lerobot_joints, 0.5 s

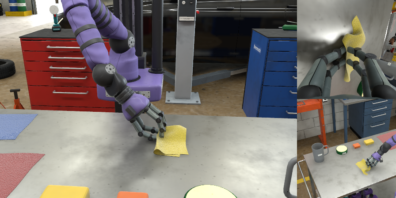R joints 28 49 41 114 35 24 -116, 525 193 872, 7 68 -73, 8 73 68, 0, tips 18 -8 147, 18 9 147, -18 7 147, -18 -9 147. Torso joints 529. Camera 1342 226 1305, -93 -8 -36, -8 100 0
{"j1.pos": 28.3, "j2.pos": 48.7, "j3.pos": 40.6, "j4.pos": 113.6, "j5.pos": 34.8, "j6.pos": 24.3, "j7.pos": -115.6, "grip.pos": 0, "thumb_x.pos": 18.5, "thumb_y.pos": -7.6, "thumb_z.pos": 146.8, "index_x.pos": 18.4, "index_y.pos": 8.5, "index_z.pos": 146.8, "middle_x.pos": -18.4, "middle_y.pos": 6.9, "middle_z.pos": 147.0, "ring_x.pos": -18.4, "ring_y.pos": -9.3, "ring_z.pos": 146.8, "t1.pos": 529.3}

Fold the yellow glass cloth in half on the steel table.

{"j1.pos": 27.7, "j2.pos": 48.7, "j3.pos": 40.5, "j4.pos": 113.4, "j5.pos": 34.7, "j6.pos": 24.3, "j7.pos": -115.3, "grip.pos": 0, "thumb_x.pos": 18.4, "thumb_y.pos": -4.1, "thumb_z.pos": 144.7, "index_x.pos": 18.4, "index_y.pos": 3.0, "index_z.pos": 144.7, "middle_x.pos": -18.4, "middle_y.pos": 1.6, "middle_z.pos": 144.5, "ring_x.pos": -18.4, "ring_y.pos": -4.3, "ring_z.pos": 144.3, "t1.pos": 529.3}
